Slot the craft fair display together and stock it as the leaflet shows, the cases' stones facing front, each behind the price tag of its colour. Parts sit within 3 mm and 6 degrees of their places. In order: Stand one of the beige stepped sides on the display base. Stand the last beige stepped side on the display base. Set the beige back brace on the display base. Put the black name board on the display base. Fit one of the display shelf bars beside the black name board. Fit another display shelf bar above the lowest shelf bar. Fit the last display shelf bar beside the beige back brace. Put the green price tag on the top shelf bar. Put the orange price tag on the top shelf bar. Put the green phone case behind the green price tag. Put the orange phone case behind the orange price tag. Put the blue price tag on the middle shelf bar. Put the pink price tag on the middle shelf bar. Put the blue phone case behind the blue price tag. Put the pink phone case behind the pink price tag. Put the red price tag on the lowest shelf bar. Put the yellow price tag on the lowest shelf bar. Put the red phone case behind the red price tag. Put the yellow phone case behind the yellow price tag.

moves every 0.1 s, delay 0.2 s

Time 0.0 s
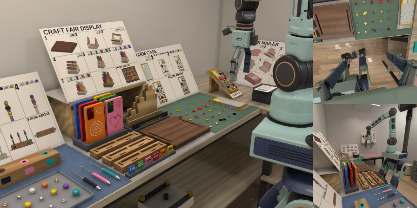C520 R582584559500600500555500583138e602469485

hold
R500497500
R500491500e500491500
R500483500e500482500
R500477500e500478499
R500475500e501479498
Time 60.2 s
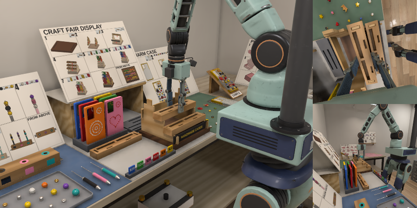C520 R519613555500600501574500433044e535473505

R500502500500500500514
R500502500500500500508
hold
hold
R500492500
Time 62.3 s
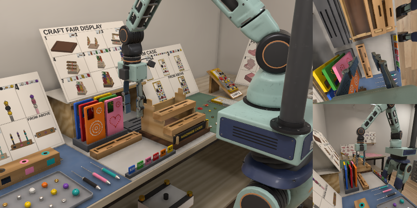C520 R475613532501600501574500433053e516481486

R476528486
R483523492
R492517497
R498511500
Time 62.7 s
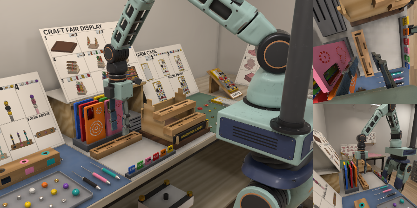C520 R464625525501600501574500433053e508489485

R500505500
R500503500
hold
hold
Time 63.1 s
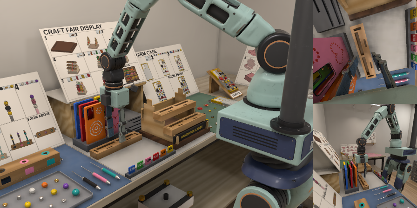C520 R462630524500600501574501433053e506494485

hold
R501503500
R501506500
R501508500
R500509500
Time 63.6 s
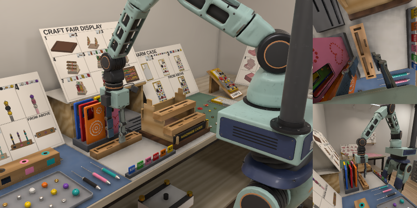C520 R462631524500600501574501433053e505494486

R500510500
R500510500
R500507500
R500504500501500500500
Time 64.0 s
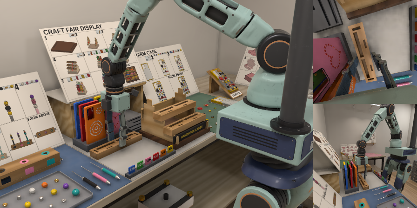C520 R463635524500600501574501433053e504497487

R500502500
R500501500
hold
R500500500500500500460
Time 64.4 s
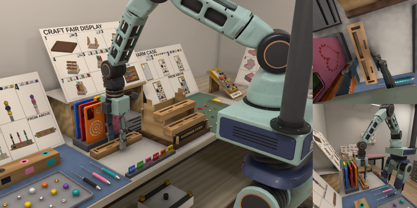C520 R462637524500600502574501433053e503498486

R500500500500500500460
R500500500500500500460
R500500500500500500460
R500500500500500500490
